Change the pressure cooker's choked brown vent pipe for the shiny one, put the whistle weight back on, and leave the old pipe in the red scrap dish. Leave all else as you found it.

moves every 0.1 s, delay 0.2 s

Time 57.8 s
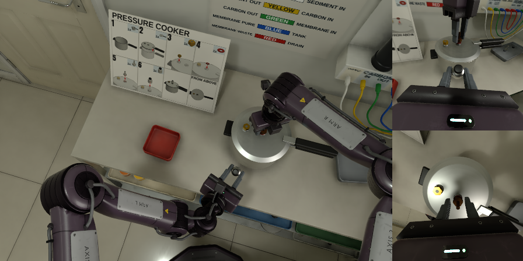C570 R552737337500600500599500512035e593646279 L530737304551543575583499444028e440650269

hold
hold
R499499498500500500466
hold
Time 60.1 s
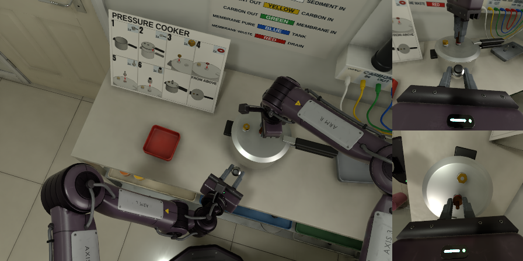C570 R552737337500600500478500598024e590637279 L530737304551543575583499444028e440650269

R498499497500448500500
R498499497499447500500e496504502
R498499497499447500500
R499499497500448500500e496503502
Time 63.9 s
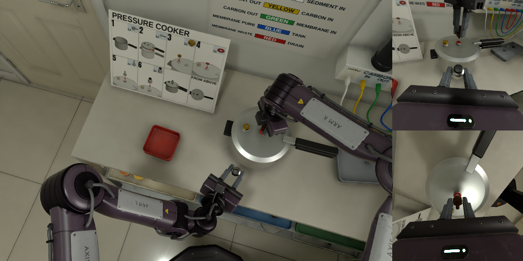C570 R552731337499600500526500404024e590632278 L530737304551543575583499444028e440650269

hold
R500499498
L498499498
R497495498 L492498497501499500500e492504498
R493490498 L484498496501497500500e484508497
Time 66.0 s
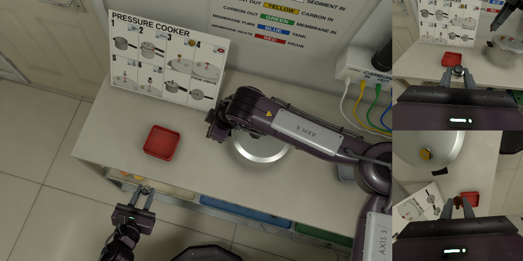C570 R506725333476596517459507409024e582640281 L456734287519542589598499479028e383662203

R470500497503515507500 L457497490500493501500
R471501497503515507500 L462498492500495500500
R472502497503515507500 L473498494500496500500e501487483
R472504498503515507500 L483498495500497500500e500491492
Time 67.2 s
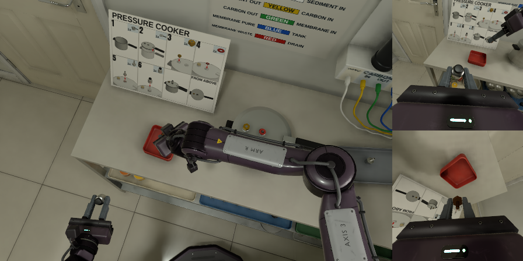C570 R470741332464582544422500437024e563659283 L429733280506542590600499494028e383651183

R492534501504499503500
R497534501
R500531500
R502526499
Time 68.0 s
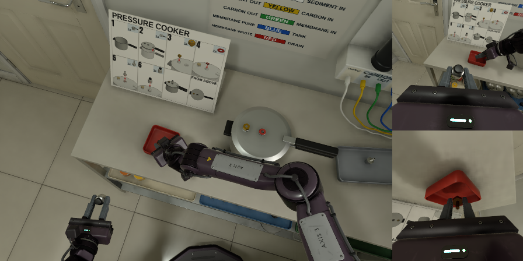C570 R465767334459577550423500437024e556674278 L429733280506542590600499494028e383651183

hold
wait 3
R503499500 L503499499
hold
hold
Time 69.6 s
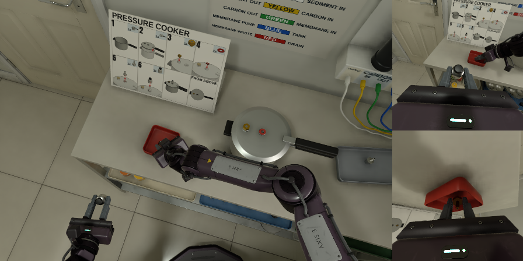C570 R466770334459577550423500437024e555675278 L430733280506542590600499494028e383651184

R501500499
R501500499
R501501499
R501499499
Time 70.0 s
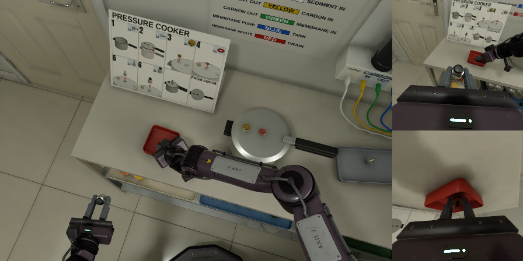C570 R466770334459577550423500437024e555676278 L430733280506542590600499494028e383651184

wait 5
R501499499500500500517
hold
hold
hold
hold
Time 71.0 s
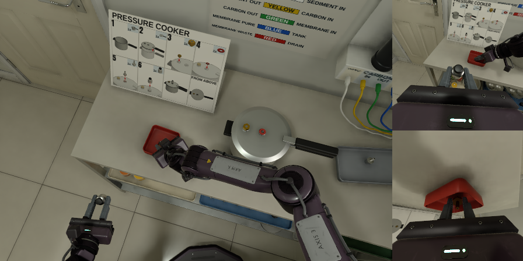C570 R466770334460577550423500437036e555676278 L430733280506542590600499494028e383651184

hold
hold
hold
R502491498
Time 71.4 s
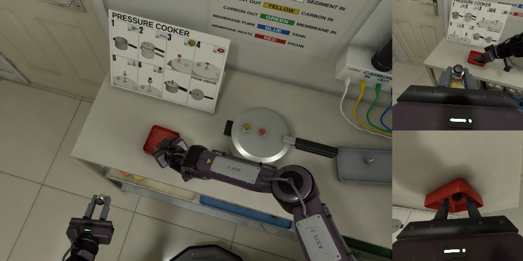C570 R466770334460577550423500437041e555676278 L430733280506542590600499494028e383651184

R503482497
R505473497500501500500
R506468495498503501500
R510467494494508502500
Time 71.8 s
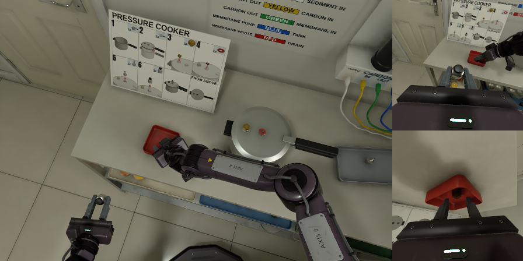C570 R466765333460577550423500437041e558672279 L430733280506542590600499494028e383651184

R512469493490513502500
R513470494489515502500
R513472494489516502500
R514473493489516502500
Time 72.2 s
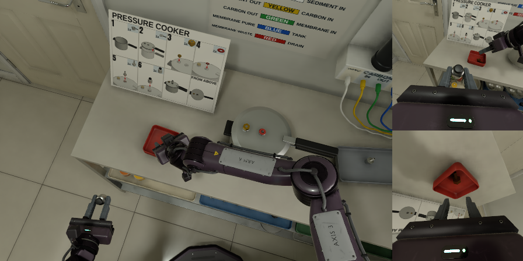C570 R470751331465581547414492449041e564666281 L430733280506542590600499494028e383651184

R514473492488515503500
R514473491488515503500
R513473491488516502500
R513473491488516502500
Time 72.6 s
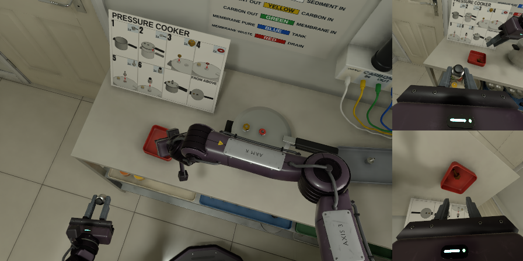C570 R476739329472587540406482472041e568663282 L430733280506542590600499494028e383651184

R514474490488516502500
R517478491489516502500e502486502
R521482493491516502500e504480502
R525488495493517501500e510479501
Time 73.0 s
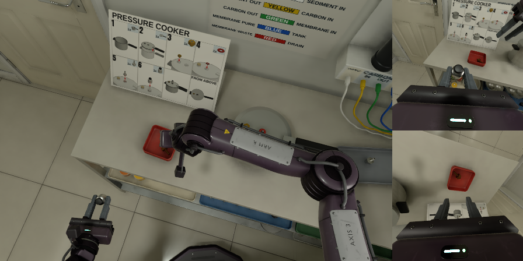C570 R482728325477593530403476499041e569658283 L430733280506542590600499494028e383652183

R528493496494518501500e512481500
R531497496495519500500e514482499 Le500500502
R532498496495519500500e514482498
R532498496495518501500e515480497
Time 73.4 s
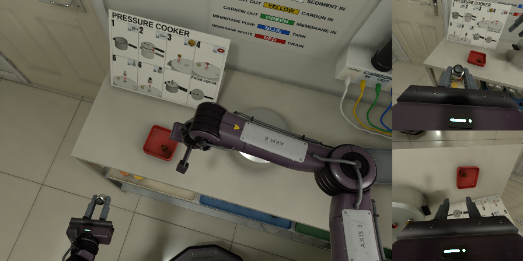C570 R493723324483595526407476528041e575649283 L430733280506542590600499494028e383651184

R531498497495518501500e514480496
R532498496495519500500e513486496
R532498495495519500500e513489496
R532499496495518500500e513486495
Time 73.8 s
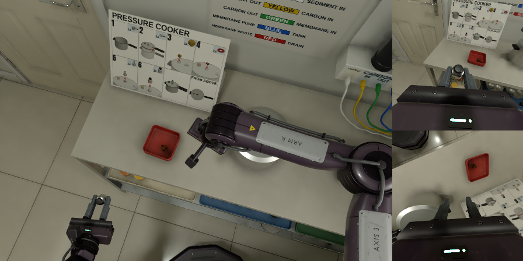C570 R507723323489597523419478555041e583642281 L430733280506542590600499494028e383651183

R532498497495518501500e512483494
R532497496495518501500e512483493
R532497496495518500500e512487493
R531497495495518500500e511488493
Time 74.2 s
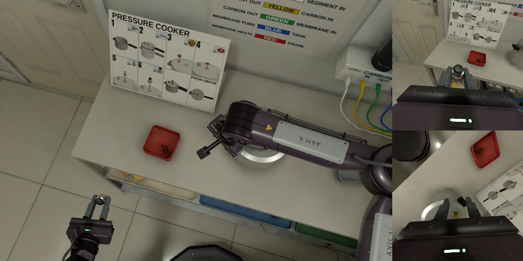C570 R520722322495598517438483577041e590635279 L430733280506542590600499494028e383651184

R531498496495519500500e512491493
R531498496496519500500e513497494
R532498496496518501500e514497493
R532498496495518501500e513494492
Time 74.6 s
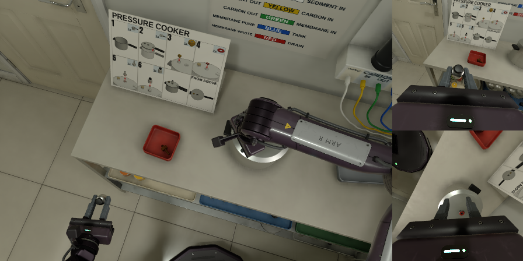C570 R534721321499599511463489592041e596631275 L430733280506542590600499494028e383651183

R532498496495518501500e512497493
R533498497495518500500
R535498497496519500500
R539500496497519500500
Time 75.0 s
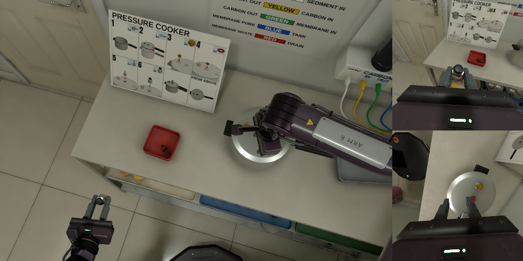C570 R548721320500600504490496599041e603630271 L430733280506542590600499494028e383651184

R543501496498518500500 L502499499
R547501496499519500500 L508499500500501500500
R550501496500519500500e524504481 L516499502500502500500
R551502497500519500500e522505481 L526500504500504500500
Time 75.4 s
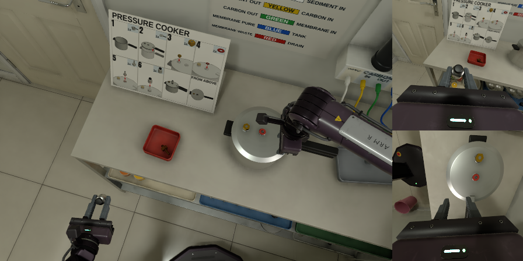C570 R565721320500600500519500598041e614632265 L430733280506542590600499493028e383652184

R551502498500519500500e519505482 L535501506500505500500
R551503498500519500500 L543501509500506500500
R550503499500519500500 L549500511500507500500e504525536
R550503498500519499500 L550501510500508500500
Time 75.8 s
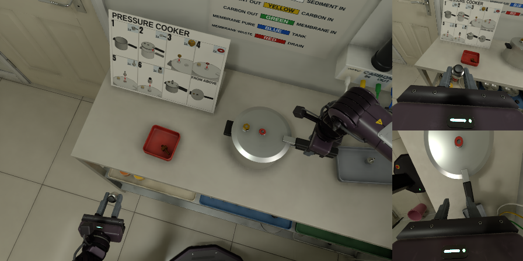C570 R588722319500600500547500588041e624635256 L443733283512543590599499487028e382658196

R550502497500519499500 L549501509500508500500
R550500496500519500500 L549499508501507500500
R550499497501519500500 L550499507501507500500
R550500497500519499500e504502494 L550501508500508500500e519520538
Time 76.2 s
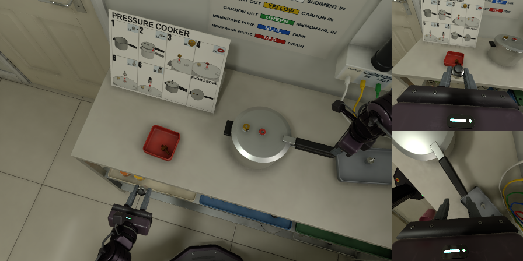C570 R610723320500600500571501571041e630638250 L465734289522542588597499476028e386670211

R550502497500519499500e501501499 L549501509500508500500e521517537
R547504499500519500500e499502502 L548502510500507500500e523517535
R543508499500519500500 L549502509500507500500e525516532
R536517500500518499500 L549502508500508500500e526514529
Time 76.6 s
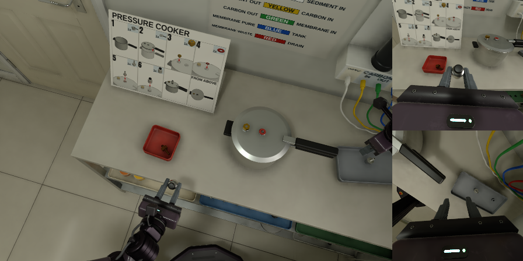C570 R633724319499600500588500547041e632639247 L487734294532542585594500465028e395679228

R529528501500518499497 L547502506500508500500e526511527
R521538502500519499497 L547501506500508499500
R515544503501519499500 L546500507500507499500
R510543503501517499500 L541501506500507500500
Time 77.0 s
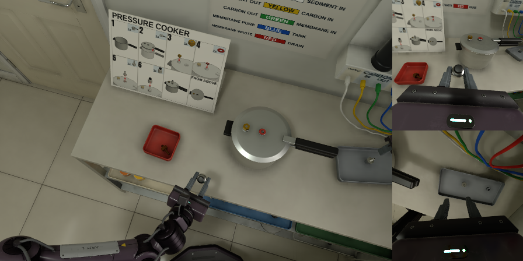C570 R648734321500600499598501520041e629645253 L509736299541542581589500454028e406685240

R507537501501513500500 L535501505500506500500
R504528499501507500500 L527499504500504500500
R501519498 L518499502500503500500
R498509498 L508498501
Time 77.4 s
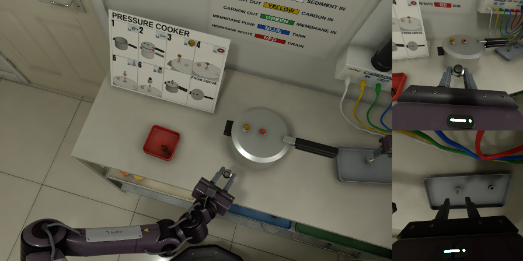C570 R653753322500600500600500497038e624655259 L527737303549543576585500447028e416688247

hold
L499499499
hold
hold
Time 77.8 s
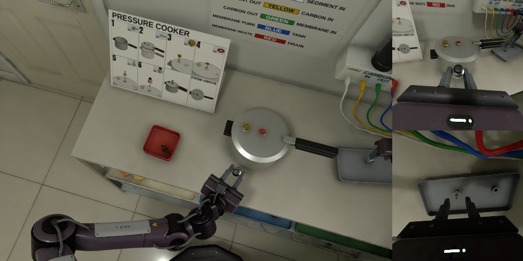C570 R653757322500600500600500496038e624656259 L530736304550543575583500445028e418688248

hold
R498498498 L498499498
R497498497 L497499498
R497498497
hold
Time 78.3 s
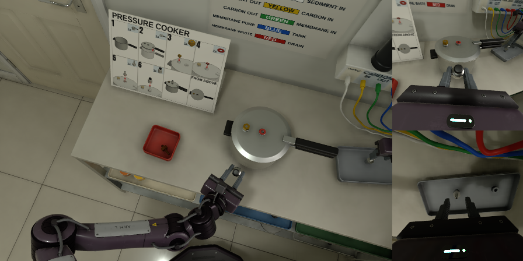C570 R653757322500600500600500496038e624656259 L530736304550543575583500445028e418688248

hold
R499500498 L499500499
R498502498
R498504498
R499505499500500500497
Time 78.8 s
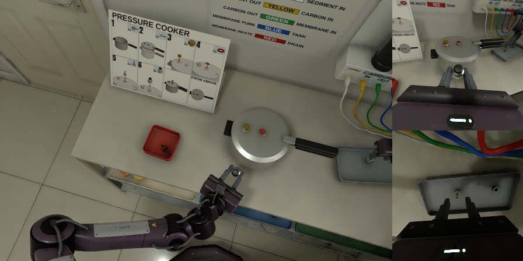C570 R653757322500600500600500496038e624656259 L530737304550543575583500445028e418688248

R499507499500500500497
R498509498
R497510498
R498510498
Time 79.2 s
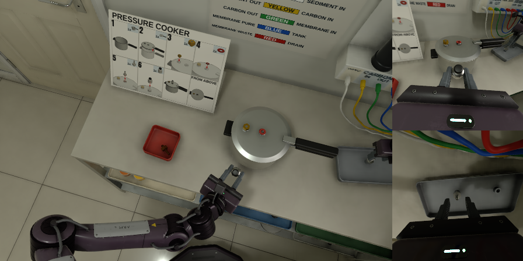C570 R653761322500600500600500496035e622659260 L530737304550543575583499445028e418688248

R498509498
R498509498
R498508499
R498507498500500500497
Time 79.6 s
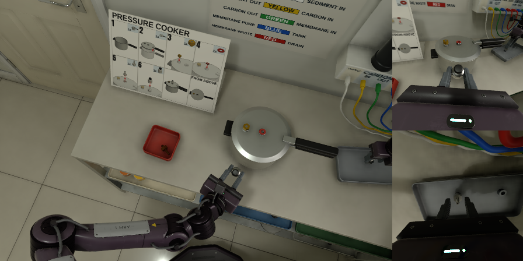C570 R652766322500600500600500496035e620662261 L530737304550543575583500445028e418688248

R498505498
R499503498
hold
R498499498500500499497
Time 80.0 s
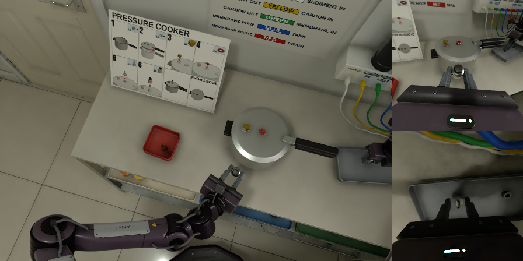C570 R652769322500600500600500496035e618665263 L530737304550543575583499445028e418688248

hold
hold
hold
hold
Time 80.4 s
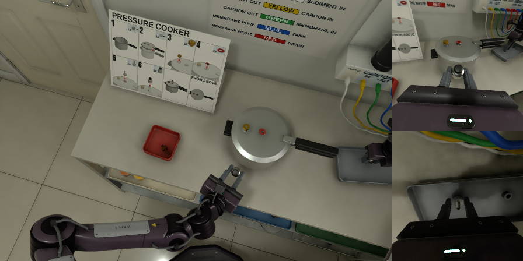C570 R652770322500600500600500496032e618665263 L530737304550543575583500445028e418688248

hold
hold
R498498497
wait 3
R499498498500500500497
R500498498
hold
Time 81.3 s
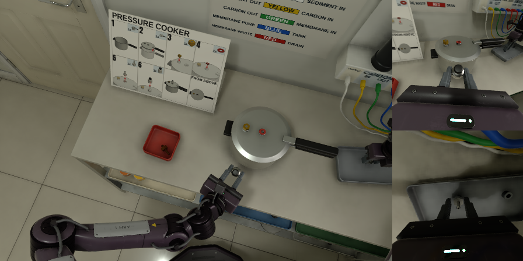C570 R652770322500600500600500496032e618665263 L530737304550543575583500445028e418688248

hold
hold
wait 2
R498498498501500500472
hold
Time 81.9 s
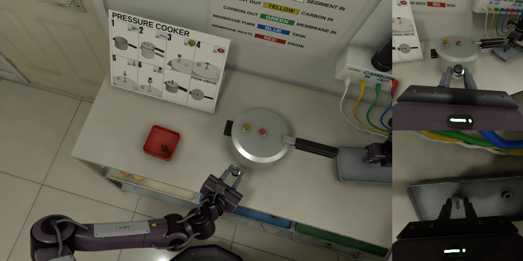C570 R652770322500600499600500496029e618665263 L530737304550543575583500445028e418688248

hold
hold
hold
hold
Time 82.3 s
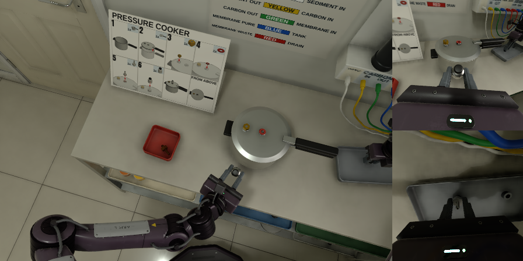C570 R652769322500600500600500496024e619665262 L530737304550543575583499445028e418688248

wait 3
R499497497
R499496497
R499494498
R498494498
R498494498
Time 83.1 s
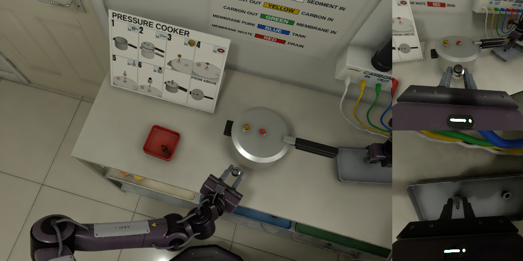C570 R653769322500600500600500496024e620664262 L530737304550543575583500445028e418688248

R498494498
R498494497
R498493497
R499492497
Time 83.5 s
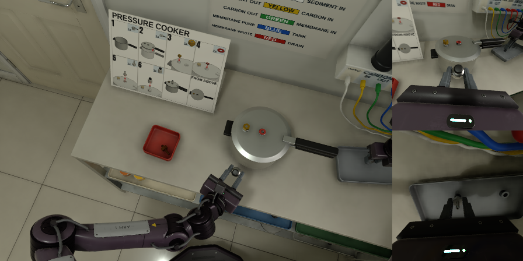C570 R652767322500600500600500497024e621662261 L530737304550543575583499445028e418688248

R499494498
hold
hold
hold
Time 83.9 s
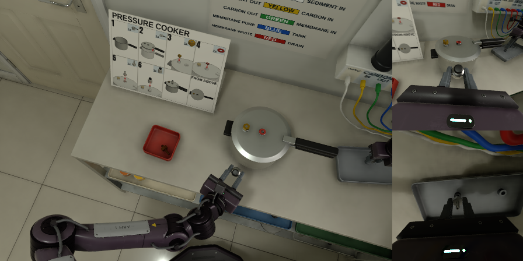C570 R652765322500600500600500496024e621661260 L530737304550543575583500445028e418688248

R499493498
R499487498
R499481497
R499476497
